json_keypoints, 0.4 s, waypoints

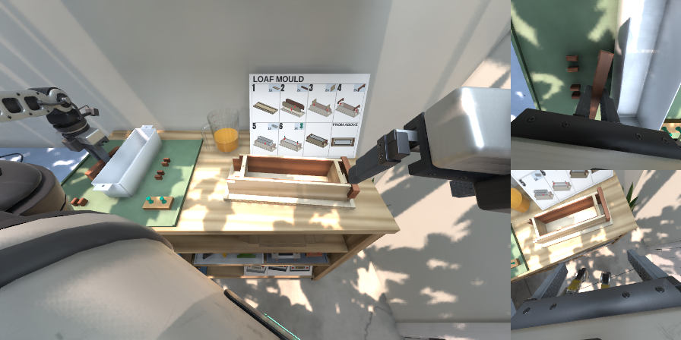R 313 -58 318, 38 14 -91, 34 -94 0, 110. L 209 693 70, 0 0 -100, 30 -95 0, 17. Base. Head 30 48. Camera 108 39 481, 58 34 -74, 50 -87 0
{"right": {"points": [267.4, -74.2, 428.0, 290.8, 3.4, 318.2, 335.6, -118.6, 318.5]}, "left": {"points": [208.8, 693.7, 190.5, 214.8, 675.8, 70.5, 203.8, 710.9, 70.4]}, "base": [0.0, 0.0, 0.000], "head": [0.525, 0.838]}

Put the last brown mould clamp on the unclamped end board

{"right": {"points": [267.5, -74.2, 427.9, 290.8, 3.4, 318.1, 335.6, -118.7, 318.4]}, "left": {"points": [211.0, 689.2, 255.6, 214.5, 679.3, 135.7, 208.5, 698.4, 135.6]}}
